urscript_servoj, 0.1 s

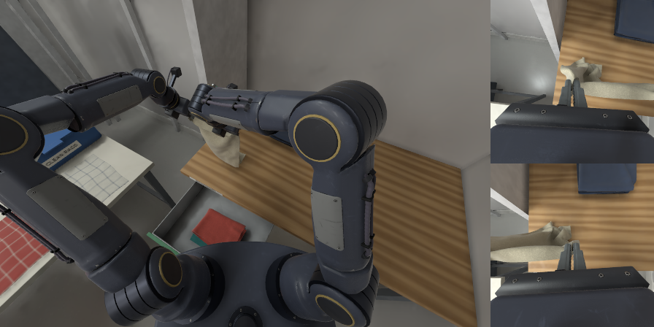R joints -48 45 -9 81 -42 62 87, 522 47 1115, 45 -22 -87, -45 -89 0, 4. L joints 24 31 36 85 -35 46 -8, 606 211 1115, 45 -23 -86, -45 -89 0, 4. Torso joints 589. Base. Head 0 55. Camera 45 2 1592, 57 0 -82, 0 -100 0
servoj([-0.8450, 0.7898, -0.1488, 1.4094, -0.7368, 1.0908, 1.5238]) # right
rq_move(245) # right
servoj([0.4189, 0.5477, 0.6295, 1.4908, -0.6124, 0.7952, -0.1419]) # left
rq_move(245) # left
set_torso([0.589])
set_base([0.000, 0.000, 0.0000])
set_head([-0.0005, 0.9591])

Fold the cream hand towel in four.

servoj([-0.8838, 0.7268, -0.1673, 1.4144, -0.7704, 1.1371, 1.5071]) # right
rq_move(240) # right
servoj([0.4195, 0.4824, 0.6596, 1.4981, -0.5710, 0.7926, -0.1357]) # left
rq_move(255) # left
set_head([0.0007, 0.9596])
